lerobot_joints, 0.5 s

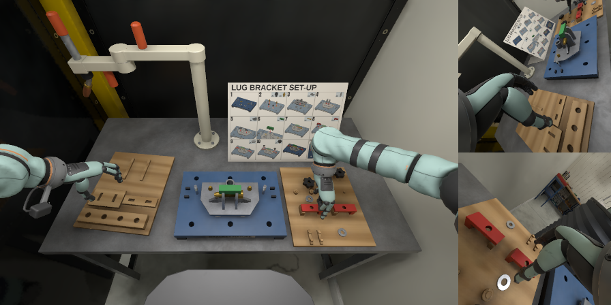R joints 51 49 -71 78 134 -119 -102, 368 -280 75, 0 -1 -100, -100 -1 0, 48, tips 13 -2 106, 13 80 106, 5 36 62. L joints 73 101 -104 129 79 -20 15, 347 317 212, 0 -1 -100, -77 64 0, 60, tips 13 -3 104, 20 -75 105, 5 -75 105. Torso joints 364. Base. Head 0 50. Camera 83 1 689, 62 0 -78, 0 -100 0
{"right_j1.pos": 51.2, "right_j2.pos": 48.9, "right_j3.pos": -71.3, "right_j4.pos": 78.4, "right_j5.pos": 134.2, "right_j6.pos": -119.4, "right_j7.pos": -102.2, "right_grip.pos": 59, "right_thumb_x.pos": 12.7, "right_thumb_y.pos": -2.0, "right_thumb_z.pos": 105.6, "right_index_x.pos": 12.9, "right_index_y.pos": 80.4, "right_index_z.pos": 106.4, "right_middle_x.pos": 5.1, "right_middle_y.pos": 36.4, "right_middle_z.pos": 61.7, "left_j1.pos": 72.9, "left_j2.pos": 101.2, "left_j3.pos": -103.7, "left_j4.pos": 128.8, "left_j5.pos": 78.6, "left_j6.pos": -20.0, "left_j7.pos": 14.8, "left_grip.pos": 74, "left_thumb_x.pos": 12.5, "left_thumb_y.pos": -3.4, "left_thumb_z.pos": 104.5, "left_index_x.pos": 19.7, "left_index_y.pos": -75.5, "left_index_z.pos": 105.5, "left_middle_x.pos": 5.3, "left_middle_y.pos": -75.5, "left_middle_z.pos": 105.4, "t1.pos": 364.1, "forward.pos": 0.0, "left.pos": 0.0, "turn_left.pos": 0.0, "pan.pos": 0.1, "tilt.pos": 49.9}

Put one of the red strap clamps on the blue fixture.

{"right_j1.pos": 49.6, "right_j2.pos": 46.8, "right_j3.pos": -70.8, "right_j4.pos": 74.9, "right_j5.pos": 132.4, "right_j6.pos": -118.6, "right_j7.pos": -104.8, "right_grip.pos": 41, "right_thumb_x.pos": 12.8, "right_thumb_y.pos": 6.9, "right_thumb_z.pos": 104.9, "right_index_x.pos": 12.9, "right_index_y.pos": 69.1, "right_index_z.pos": 105.7, "right_middle_x.pos": 5.1, "right_middle_y.pos": 37.3, "right_middle_z.pos": 62.7, "left_j1.pos": 72.9, "left_j2.pos": 101.2, "left_j3.pos": -103.7, "left_j4.pos": 128.8, "left_j5.pos": 78.6, "left_j6.pos": -20.0, "left_j7.pos": 14.8, "left_grip.pos": 74, "left_thumb_x.pos": 12.5, "left_thumb_y.pos": -3.0, "left_thumb_z.pos": 104.5, "left_index_x.pos": 19.6, "left_index_y.pos": -75.7, "left_index_z.pos": 105.4, "left_middle_x.pos": 5.4, "left_middle_y.pos": -75.0, "left_middle_z.pos": 105.4, "t1.pos": 364.1, "forward.pos": -0.1, "left.pos": 0.0, "turn_left.pos": 0.0, "pan.pos": 0.1, "tilt.pos": 49.9}
